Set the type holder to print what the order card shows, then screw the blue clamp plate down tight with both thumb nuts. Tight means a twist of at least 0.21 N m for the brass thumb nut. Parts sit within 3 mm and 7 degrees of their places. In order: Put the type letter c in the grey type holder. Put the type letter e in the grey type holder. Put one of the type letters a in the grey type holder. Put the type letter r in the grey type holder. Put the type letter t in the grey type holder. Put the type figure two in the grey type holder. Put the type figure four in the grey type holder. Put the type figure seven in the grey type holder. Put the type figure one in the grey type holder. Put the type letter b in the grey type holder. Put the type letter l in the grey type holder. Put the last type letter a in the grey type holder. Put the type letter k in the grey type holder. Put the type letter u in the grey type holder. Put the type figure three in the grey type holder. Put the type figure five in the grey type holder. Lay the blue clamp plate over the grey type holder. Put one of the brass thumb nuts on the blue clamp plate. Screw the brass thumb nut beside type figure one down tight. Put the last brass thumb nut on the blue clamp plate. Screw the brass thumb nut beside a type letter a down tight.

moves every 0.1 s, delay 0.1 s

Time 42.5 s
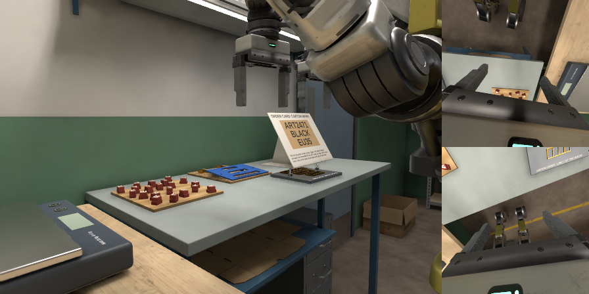C505 R569492458500600500581500559110e632467477 L520494393500600500419500441110e494436326

hold
R500498500 L500498500
R500492500e500492500 L500492500e500492500
R500484500e500483500 L500484500e500483500
R500478500e500478500 L500478500e500478500
R500474500e499477499 L500474500e501478500
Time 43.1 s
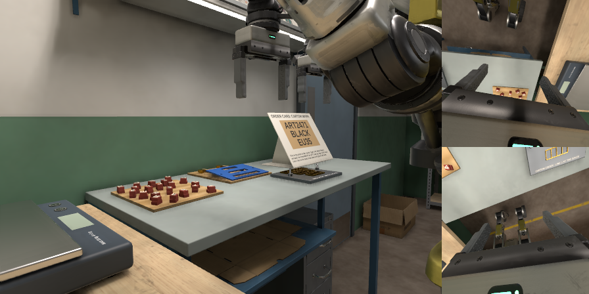C505 R569487458500600500581500559110e632463477 L520488393500600500419500441110e494433326

R500476500e499478499 L500476500e501479500
R500479500e500479500 L500479500e500480500
R500480500e500480500 L500480500e500480500
R500481500e500481500 L500481500e500480500
R500481500e500481500 L500481500e500480500
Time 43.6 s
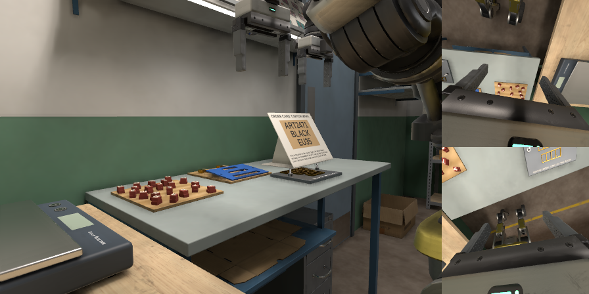C505 R569474459500600500581500559110e632451477 L520476394500600500419500441110e494421326

R500481500e500480500 L500481500e500480500
R500484500e501482501 L500484500e499481500
R500491500e501487501 L500491500e498486501
R500497500
hold
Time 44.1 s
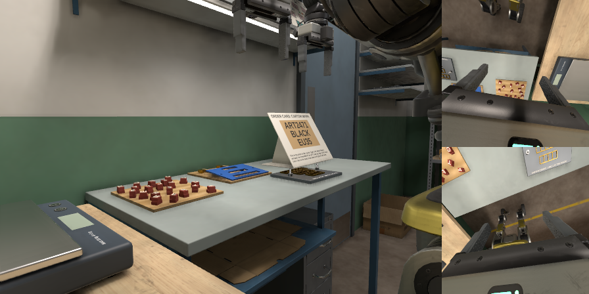C505 R569467458500600500581500559110e632441477 L520468393500600500419500441110e494411326

hold
hold
hold
B500500497
B500500489
B500500476
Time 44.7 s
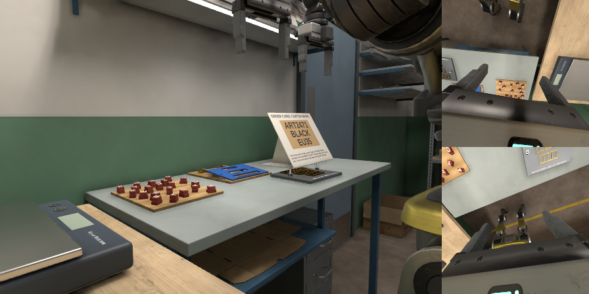C505 R570467459500600500581500558110e633441477 L521468394500600500419500442110e494411327

R501500501 B500500464
B500500453
R501500500 B500500444
R501500500 B500500436
L501500501 B500500430
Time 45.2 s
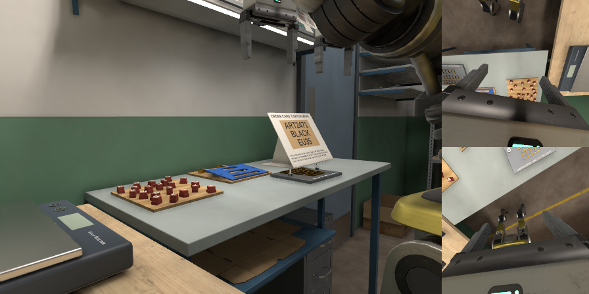C505 R587467462500600500590500544110e649441471 L527468407500600500410500456110e490411343

B500500426
B500500424
B500500424
B500500427
B500500432
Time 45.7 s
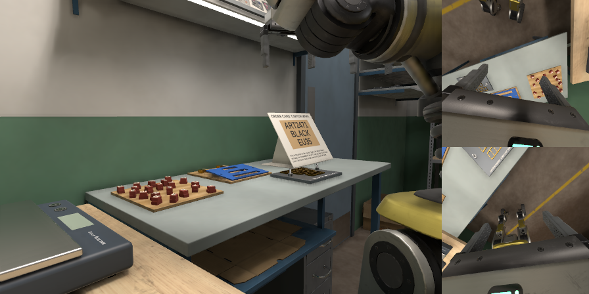C505 R616467462500600500599500517110e678441452 L543468426500600500401500483110e489411374

B500500439
B500500448
B500500458
L499500500 B500500469
R499500500 B500500481
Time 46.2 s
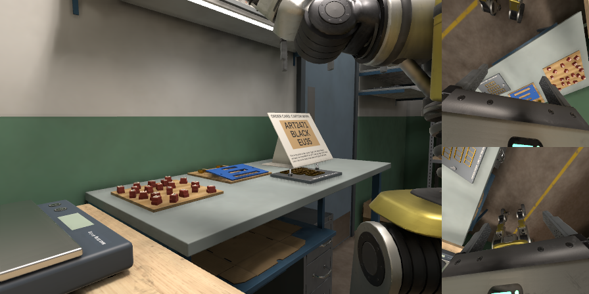C505 R635467457500600500600500497110e696441433 L557468436500600500400500503110e494411398

L499500499 B501500493
B510500500
L499500500 B524500502
B539500502
B550500502
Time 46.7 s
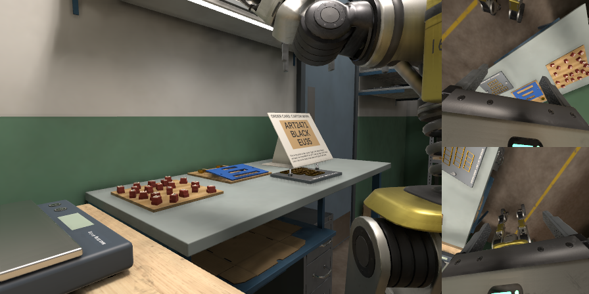C505 R637467462500600500600500495110e698441435 L558468443500600500400500505110e495411406

B556500503
B555500503
R499500500 B549500502
B538500502
B524500501
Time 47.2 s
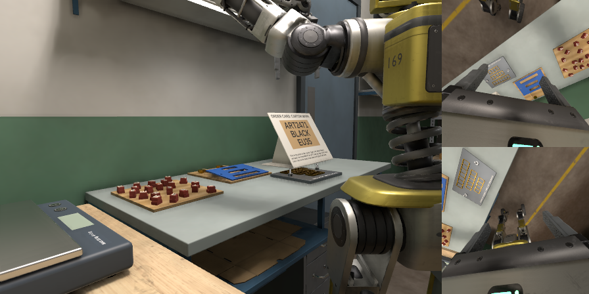C505 R638467492500600500600500496110e699441464 L559468472500600500400500504110e496411433

B509500500
hold
hold
hold
hold
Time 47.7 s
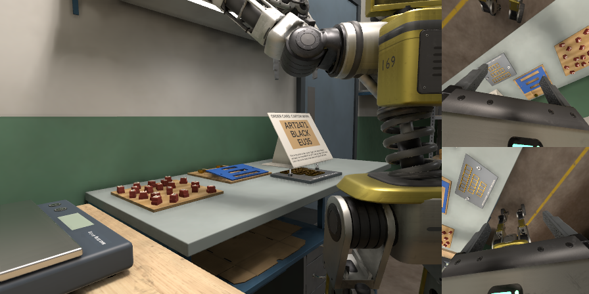C505 R638467495500600500600500496110e699441471 L559468475500600500400500504110e496411439

hold
hold
hold
L499500501500499500500
L496499503501497500500
L493498506501494500500
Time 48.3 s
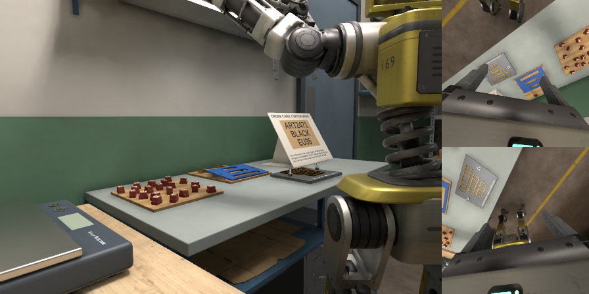C505 R638467496500600500600500496110e699441471 L559468476500600500400500503110e496411439

L489498509502491500500e498499492
L484497512503488500500e497499489
L480496514503485500500e495500488
L475495516504482499500e494501486
L471495517504480499500e493502484
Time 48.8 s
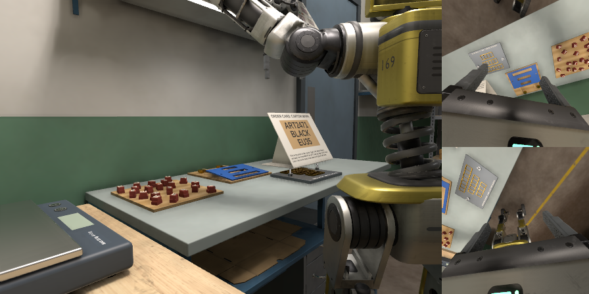C505 R638467496500600500600500496110e699441471 L550467482500600504402501481110e494411435

L466495516504478499500e493503483
L461495516505475499500e493504481
L457496514505473499500e492505480
L452498512504472498500e491507480
L448499509504471498500e491509479
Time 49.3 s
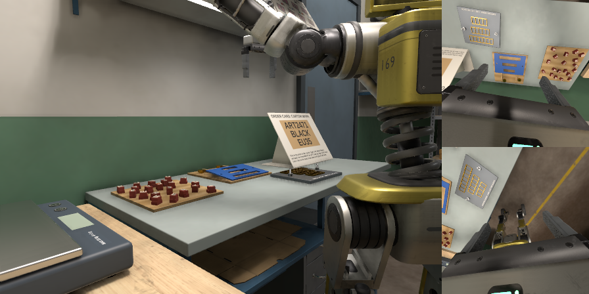C505 R638467496500600500600500496110e699441471 L530464490499599513421507439110e490414425

L446502506504471497500e491510479
L445505502503470497500e491512480
L443508498502469497500e491513481
L443512495502470496500e491515482
L445516491501470496500e491516483
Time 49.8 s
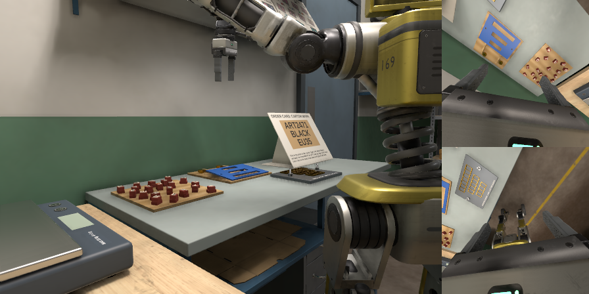C505 R638467496500600500600500496110e699441471 L500467492498598517467515407110e484420414

L448520488500471496500e492517485
L451523486499472497500e493517487
L455526484498474497500e493518489
L459528482497475496500e493518491
L464529482496477497500e494517492
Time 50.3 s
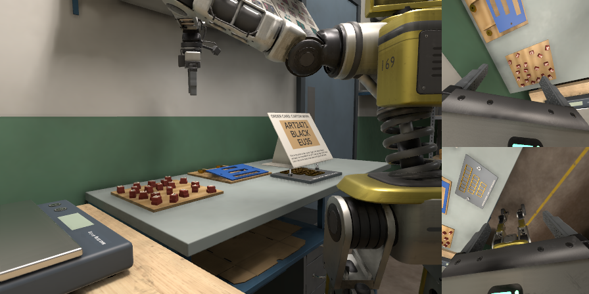C505 R638467496500600500600500496110e699441471 L473479485497599515519515403110e480430406

L468529482496479497500e495515494
L473529483496481498500e495516495
L478527484496483498500e495516496
L481526485496485498500e496514497
L484523486496487499500e497512498
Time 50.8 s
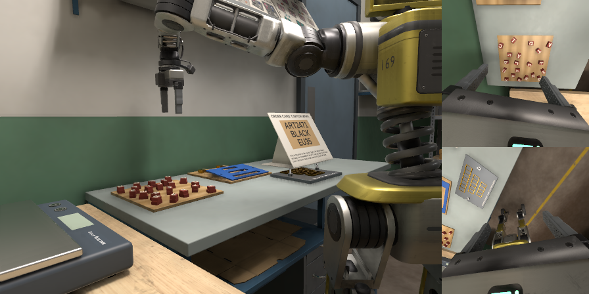C505 R638467496500600500600500496110e699441471 L457494476499600507554506416110e477439403

L488520488496490499500e498510499
L491516490497492500500e498508500
L493513493497493500500e498507501
L495510495498495500500e499504500
L497506497e499502501
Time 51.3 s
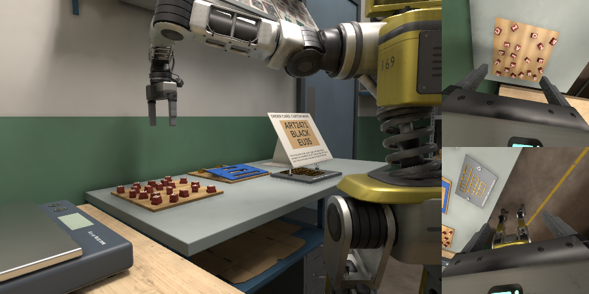C505 R638467496500600500600500496110e699441471 L451504471500600500568500427110e475445402

L499502499500499500500
hold
hold
L500508505500502500460
L499519513500505500460
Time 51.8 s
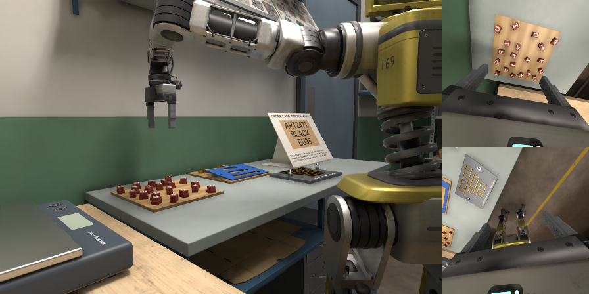C505 R638467496500600500600500496110e699441471 L451505470500600500569500428109e475445402

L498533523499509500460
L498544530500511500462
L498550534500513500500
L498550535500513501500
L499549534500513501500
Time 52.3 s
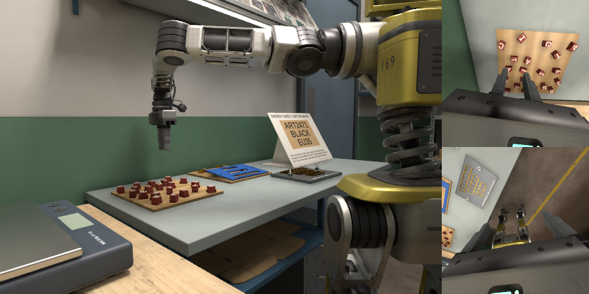C505 R638467496500600500600500496110e699441471 L450527485501600499554499416032e472455416

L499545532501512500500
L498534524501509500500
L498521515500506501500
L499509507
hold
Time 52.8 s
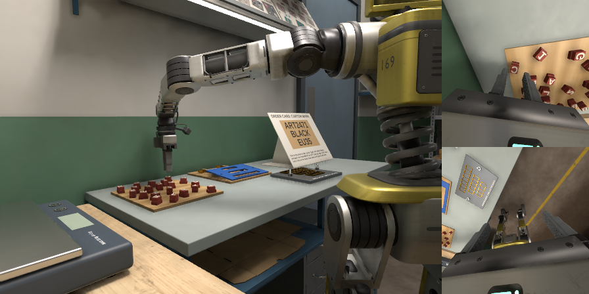C505 R638467496500600500600500496110e699441471 L450545498500600499539499408032e475471433

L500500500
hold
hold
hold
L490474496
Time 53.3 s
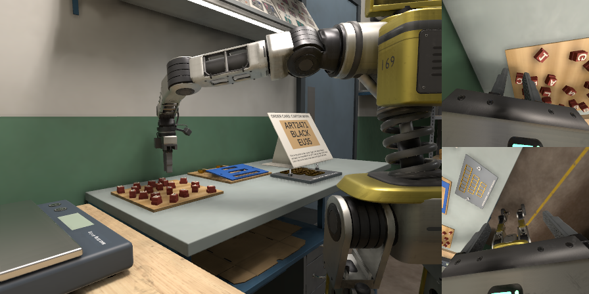C505 R638467496500600500600500496110e699441471 L450546498500600500539500408032e475471433

L481448492
L478440490
L481449491
L489470495
hold
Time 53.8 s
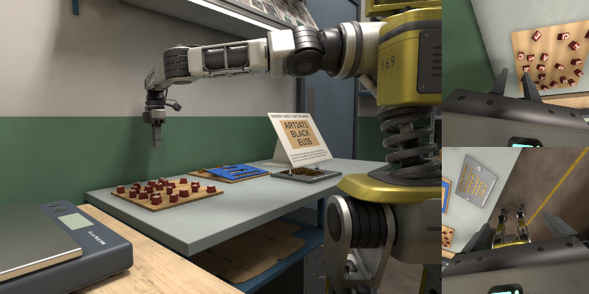C505 R638467496500600500600500496110e699441471 L441521494500600500539500408032e473465430

L500500500
hold
L501505500500500500491
L505526498500497500500
L510548496500494500500
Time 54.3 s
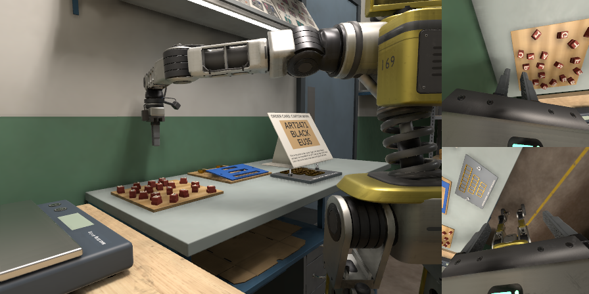C505 R638467496500600500600500496110e699441471 L441522494500600500539500408023e473465430

L512556495500494500500
L511550495501494500500
L507530497
hold
L500500500
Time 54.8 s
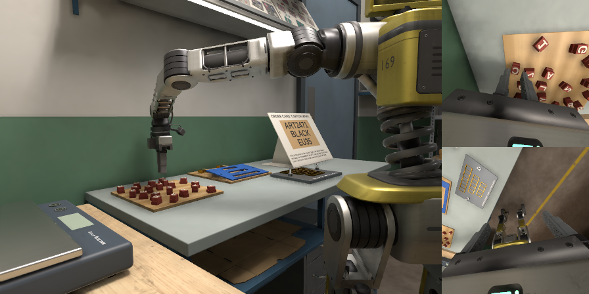C505 R638467496500600500600500496110e699441471 L446545492500600500548500412023e473468429

hold
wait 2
L499507500
L499514500
L499516500
L500513499
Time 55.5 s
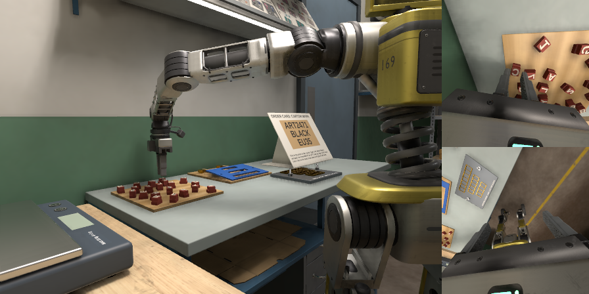C505 R638467496500600500600500496110e699441471 L445548492500600500548500412023e474469430

L500508499
L500502500500500500487
hold
hold
hold
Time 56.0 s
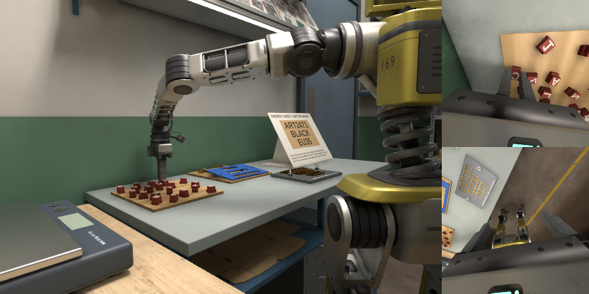C505 R638467496500600500600500496110e699441471 L445552492500600500548500412017e474471431

L500498500
L500489500
L501479501500499500500
L510478503500496500500
L523483505499492500500
L539487509500485500500
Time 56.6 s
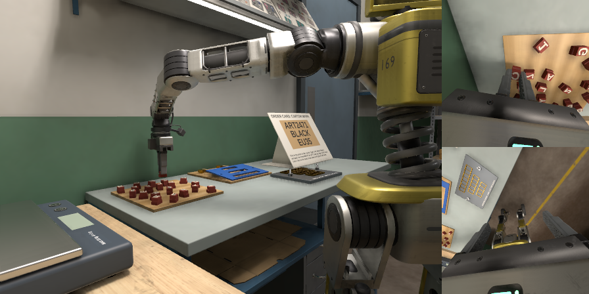C505 R638467496500600500600500496110e699441471 L447545492500600500550500413017e473468429

L553489512500479499500
L561493514500477499500
L563497515500476500500
L564499515500475500500
L564498515500475499500e505513520
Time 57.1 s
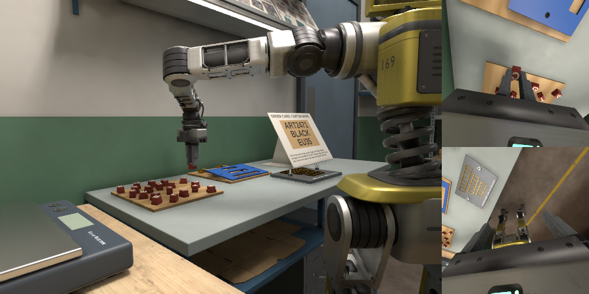C505 R638467496500600500600500496110e699441471 L475540498499600500578500437017e473467429

L563498515500475499500e507514524
L563499515500475500500
L563500514500476500500
L563500515500476499500
L563501515500475499500
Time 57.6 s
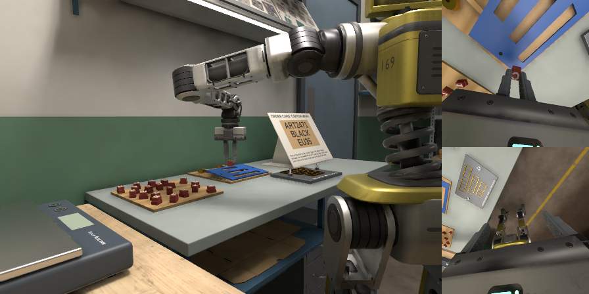C505 R638467496500600500600500496110e699441471 L510539506500600500598500478017e478476442

L563501515500475500500
L563501514500476500500
L563501514500476500500
L563502515500475500500
L563503515500475500500
